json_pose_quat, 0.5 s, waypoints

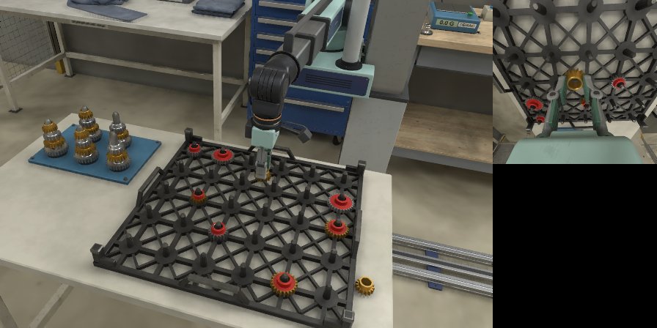R 108 708 132, 0 0 -100, 0 100 0, 28. Base. Camera -51 1482 736, 20 -77 -60, -96 -28 4
{"arm": {"position": [0.108, 0.708, 0.132], "rotation": [0.001, 0.001, -1.000, -0.002], "gripper": 0.028}, "base": [0.000, 0.000, 0.000]}

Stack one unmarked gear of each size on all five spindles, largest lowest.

{"arm": {"position": [0.319, 0.653, 0.159], "rotation": [-0.001, 0.001, -1.000, -0.001], "gripper": 0.016}}
